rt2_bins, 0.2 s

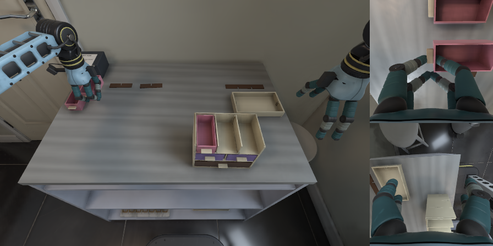R 427 -345 178, 0 0 -100, -100 5 -1, 112, tips 19 -71 129, 19 71 129, -19 71 129, -19 -71 129. L 586 328 83, 0 0 -100, 100 -1 0, 8, tips 19 11 130, 19 -14 130, -19 -7 129, -19 3 129. Base. Head 0 53. Camera 128 -1 528, 60 0 -80, 0 -100 0

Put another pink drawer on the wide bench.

0 128 128 128 128 128 128 0 128 128 128 128 128 128 128 128 128 128 128 128 128 128 116 128 128 128 255 128 128 128 128 128 128 128 128 128 128 128 128 128 128 128 128 128
